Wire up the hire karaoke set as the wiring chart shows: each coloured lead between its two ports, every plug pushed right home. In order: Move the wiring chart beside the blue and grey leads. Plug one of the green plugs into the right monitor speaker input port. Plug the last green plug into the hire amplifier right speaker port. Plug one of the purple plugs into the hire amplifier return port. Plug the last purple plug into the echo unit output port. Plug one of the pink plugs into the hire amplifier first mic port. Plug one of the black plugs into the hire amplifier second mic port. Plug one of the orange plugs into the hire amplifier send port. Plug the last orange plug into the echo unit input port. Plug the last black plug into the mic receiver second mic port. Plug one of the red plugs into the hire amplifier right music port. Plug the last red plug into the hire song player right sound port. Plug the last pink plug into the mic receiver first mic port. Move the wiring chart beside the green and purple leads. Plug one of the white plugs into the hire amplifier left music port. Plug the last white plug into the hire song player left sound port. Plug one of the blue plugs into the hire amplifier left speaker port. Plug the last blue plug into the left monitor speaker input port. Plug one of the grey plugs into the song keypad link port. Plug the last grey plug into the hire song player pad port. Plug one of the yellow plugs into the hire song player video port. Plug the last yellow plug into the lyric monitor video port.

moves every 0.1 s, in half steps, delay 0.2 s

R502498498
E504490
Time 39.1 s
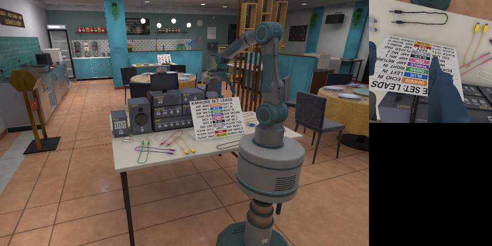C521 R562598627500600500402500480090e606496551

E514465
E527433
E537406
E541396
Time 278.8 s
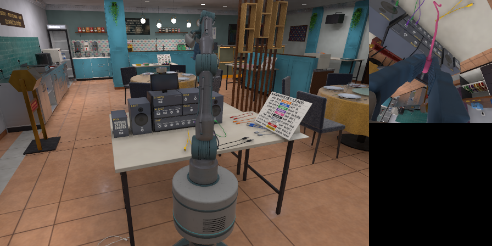C521 R518534626477591534428507431011e526532529

hold
hold
hold
hold
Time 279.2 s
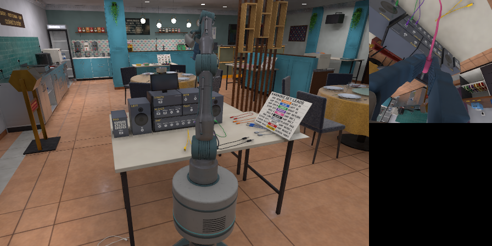C521 R517534626477591534428507431011e525532529

hold
hold
hold
hold
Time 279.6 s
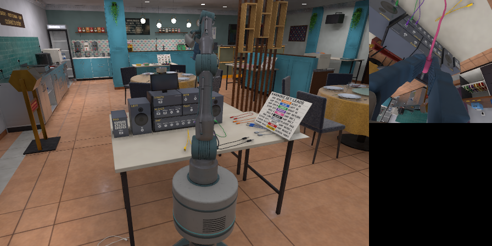C521 R517534626477591534428507431011e525532529

hold
hold
hold
hold
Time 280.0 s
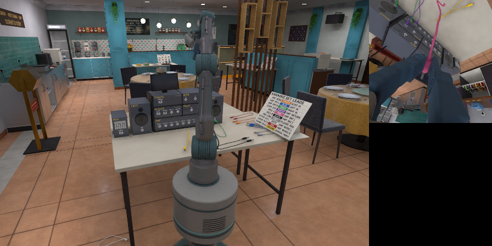C521 R517534626477591534428507431011e525532529

hold
R505500485499504499500
R511502471497508500500
R516502454496512501500
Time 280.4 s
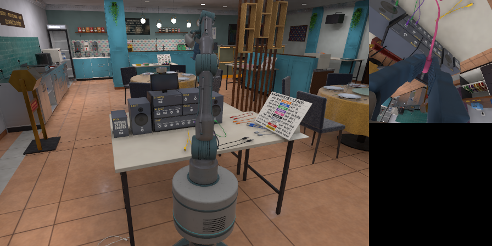C521 R517534626477591534428507431011e525532529

R519502446494514500500
R522504444494514500500
R520504443493516499500
R521504442492516501500
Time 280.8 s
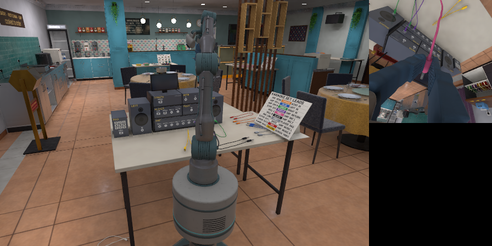C521 R521535618479592533422505437011e525530520

R519504442493514500500
R520510443493514500500
R519514446492516497500
R520520449492516498500
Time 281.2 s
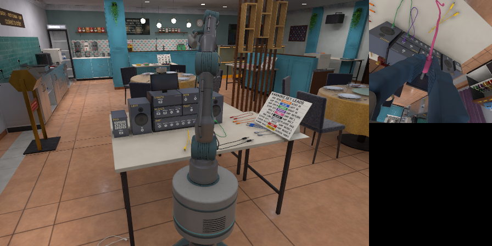C521 R525537607482593531416501446011e524529509

R520524449490514497500
R521528448491514495500
R521528448491514496500
R518528451493514497500
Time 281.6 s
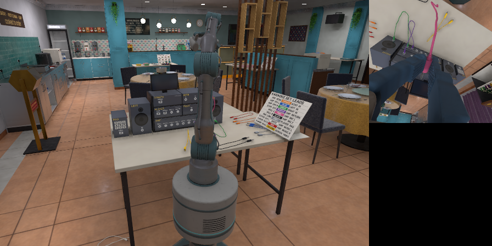C521 R529541596486595527411500455010e522529499

R516532459493512497500
R512540470494510498500
R510546480497506497500
R507550488
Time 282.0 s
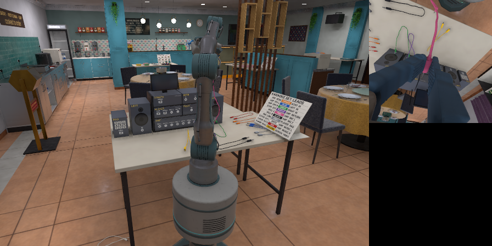C521 R533548586491597524407500465010e520529490

R503554491
R502556494
R501558496
R499554497
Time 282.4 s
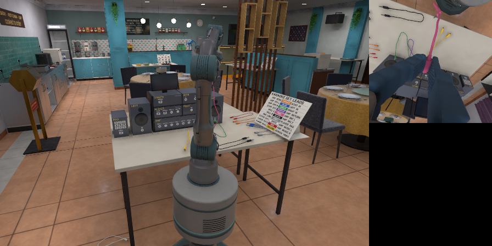C521 R535559584493597522406500467010e518530484

R498550499
R498548506
R498548512
R496548518
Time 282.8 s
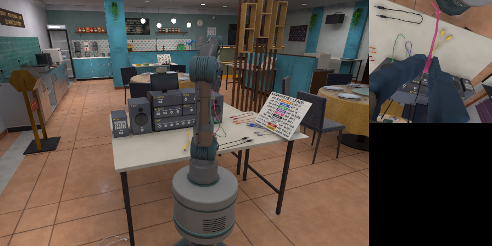C521 R535572584493597522406500467010e518531480

R493548519
R493550521
R493550521
R492550523
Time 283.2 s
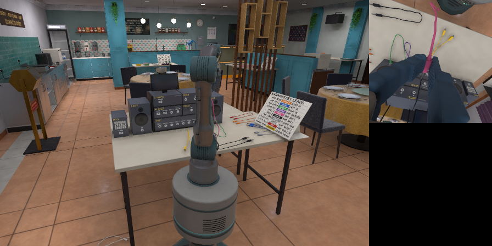C521 R534582587493597522406500467010e518531482

R490548522
R487548525
R486546527
R484542533
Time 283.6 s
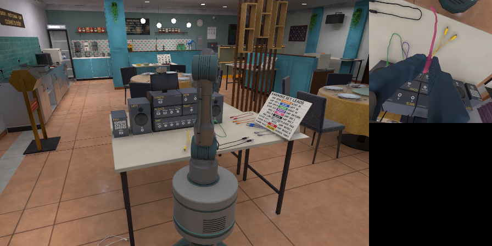C521 R532593592493597522406500467010e520530485

R484538534
R481538536
R481540536
R482540534
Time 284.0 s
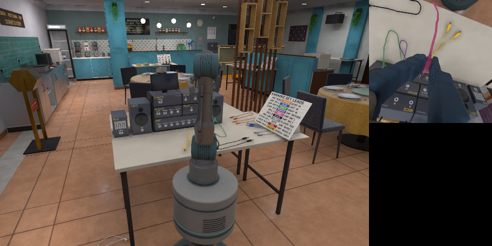C521 R529603600493597522406501467010e522529492

R484538533
R484536533
R481534536
R480534538
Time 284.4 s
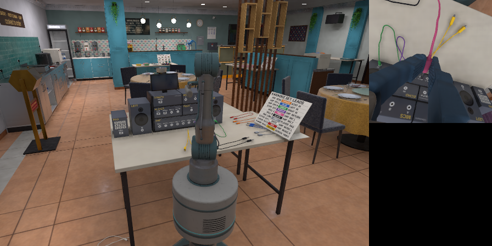C521 R525612607493597522406501467010e523529501

R480536538
R480538538
R480538538
R480538538
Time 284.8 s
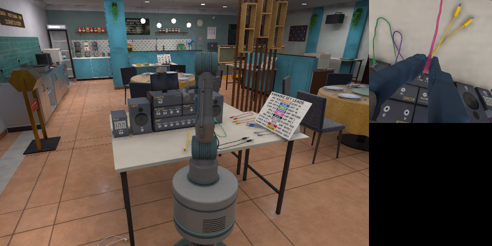C521 R521620616493597522406501467010e523529511

R481538536
R484536534
R484536534
R481536536
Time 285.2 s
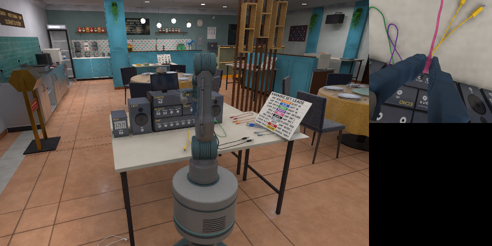C521 R517629624493597522406501467010e523530522

R477536536
R475536536
R475534536
R475534536
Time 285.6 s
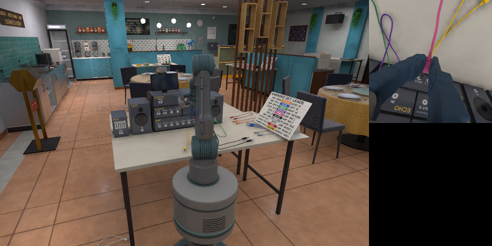C521 R513637632493597522406500467010e522533532

R475536536
R473536533
R474536531
R475536534
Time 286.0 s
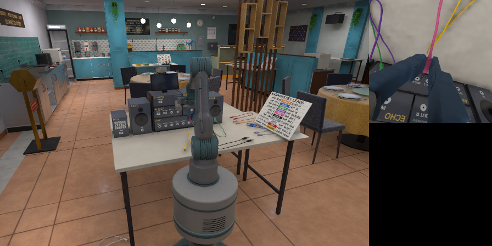C521 R508645640493597522406501467010e519537542

R476534532
R483520517
R494506504
hold
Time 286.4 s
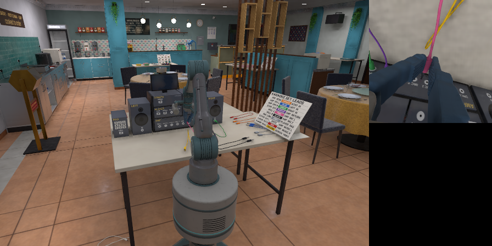C521 R502654647493597522406501467010e517542552

hold
hold
hold
R501496498
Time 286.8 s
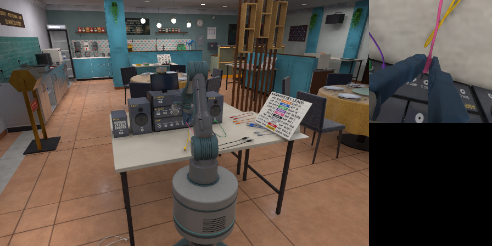C521 R502655648493597523406501467010e516542553

R500496500
hold
hold
hold
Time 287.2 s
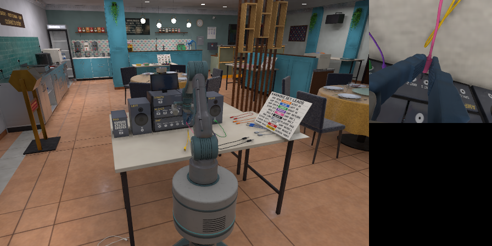C521 R502654648493597522406501467010e516542553

hold
R490512509
R477528522
R469538527
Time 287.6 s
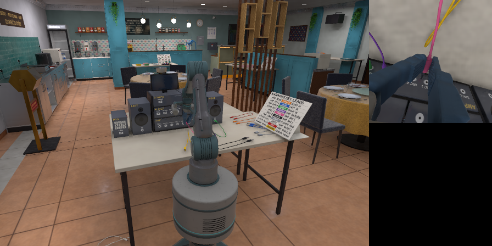C521 R502654648493597522406501467010e516542553

R468536525
R468534525
R470532525
R474524527
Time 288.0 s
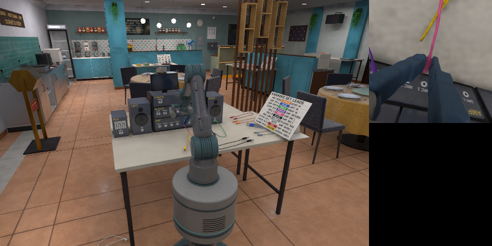C521 R496662654493597522406501467010e513547560

R478514526
R486506523
R491500518
R496498511
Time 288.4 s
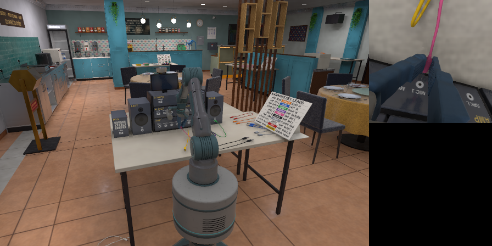C521 R490668659493597522406501467010e510553567

hold
hold
hold
hold
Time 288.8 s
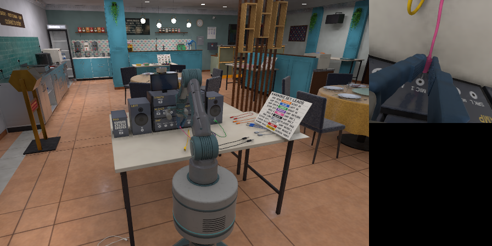C521 R489668662493597522406501467010e510554569

hold
hold
hold
hold
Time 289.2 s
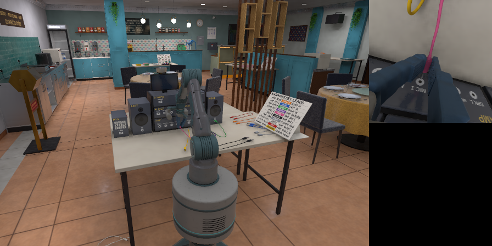C521 R489668662493597522406501467010e510554569

hold
hold
R500496500
R499496502
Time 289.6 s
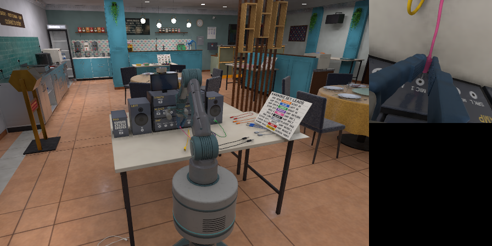C521 R489668662493597522406501467010e510554569

R501498504500498500500
R500498506
R500498506
R498498506
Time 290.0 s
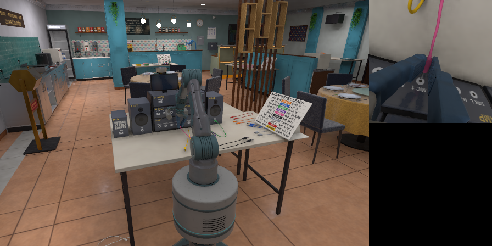C521 R489668663493597522406501467010e510555569

R498498506
R495498507
R495496507
R495496507
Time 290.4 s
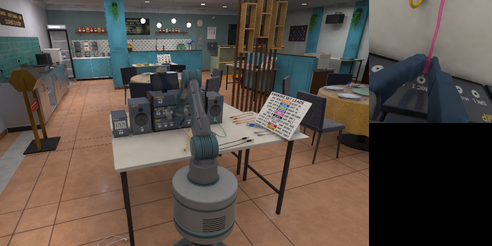C521 R489668665493597522406501466010e509556570

R497496508
R497498509
R496500511
R494500511
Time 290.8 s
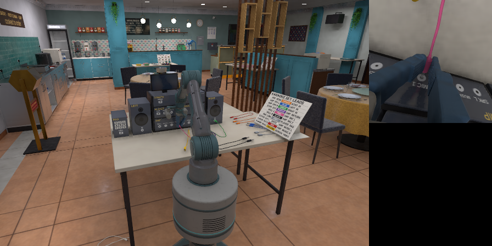C521 R488668667493597522406501466010e509557571

R495500513
R495498513
R497498509
R497498508
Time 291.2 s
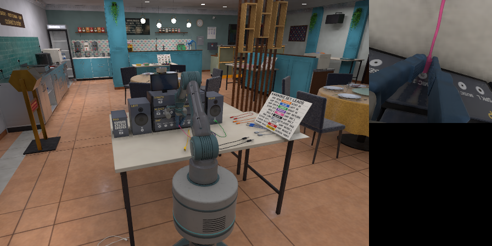C521 R487668669493597522406501466010e508559573

R497498508
hold
hold
hold
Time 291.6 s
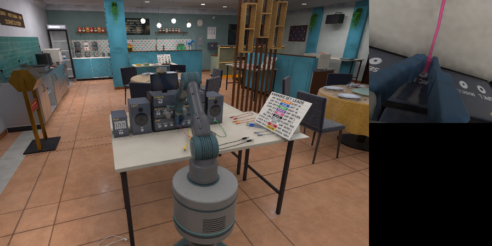C521 R487668670493597522406501466010e508560574

hold
hold
R499498508
R498500510
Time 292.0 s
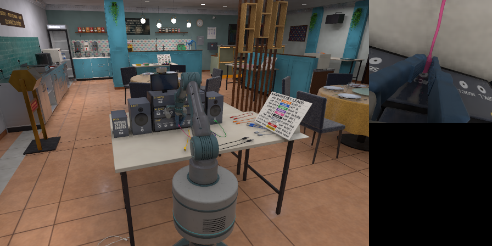C521 R487668670493597522406501466010e508560574

R499498508
R499498508502500501500
R501498509
R500498511
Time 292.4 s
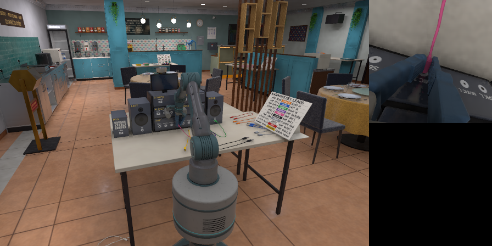C521 R487668671493597522406500466010e508560575

R498498512
R497498514
R498498512
R498496512
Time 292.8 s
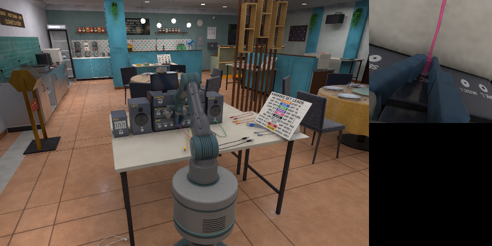C521 R486668672492597521406500466010e508561575

hold
hold
hold
hold
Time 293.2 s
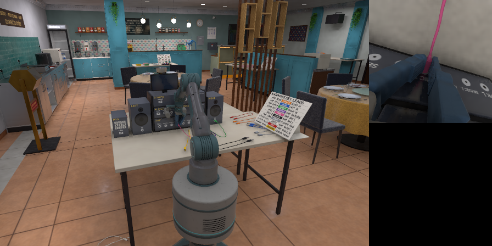C521 R486668672493597521406500466010e508562576

hold
hold
hold
hold
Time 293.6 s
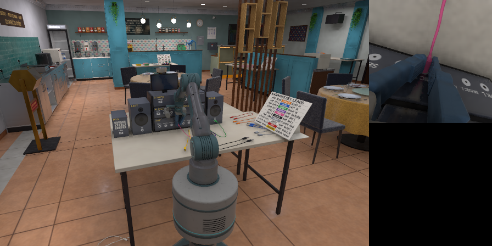C521 R486668672493597521406500466010e508562576

R498498512
hold
hold
hold
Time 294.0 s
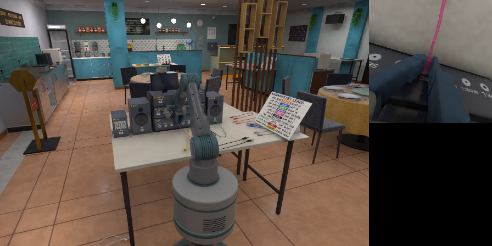C521 R486668672493597521406500466010e508562576

hold
R499498508
R501496504
R502496501
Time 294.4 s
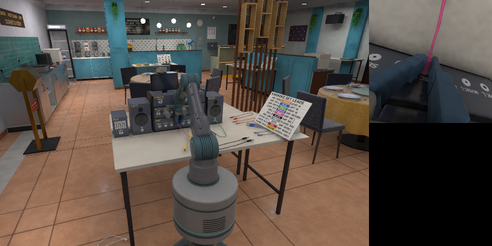C521 R486668672493597521406501466010e508562576

R501496496
R502496494
hold
hold
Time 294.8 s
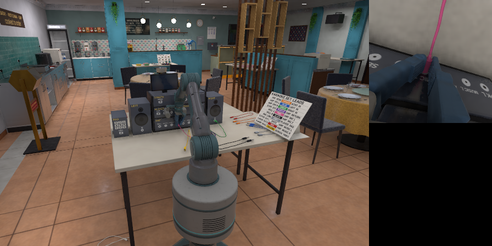C521 R486668672492597522406500466010e508561575

R502496494500500500515
R502496494500500500511
hold
hold
hold
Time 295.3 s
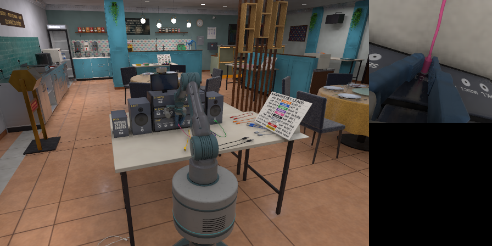C521 R486668672492597522406500466022e508560575

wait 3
R501496498
R500490496
R501482492
R505472487
